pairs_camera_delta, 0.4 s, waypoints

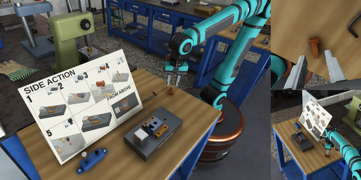R 195 -35 898, -3 77 64, -100 -3 -1, 34. Base. Camera 603, 3 -77 -64

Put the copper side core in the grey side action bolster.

position x=+1 y=+33 z=+35 rotation rx=+0.0 ry=+3.4 rz=+2.6
